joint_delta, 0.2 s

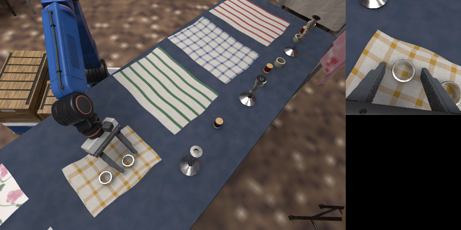R joints 77 4 102 32 51 -61, 533 -713 28, 50 -32 -81, -53 -85 0, 72. Camera 639 -957 791, 8 49 -87, 100 -4 7

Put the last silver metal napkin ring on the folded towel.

R503496491495513506500
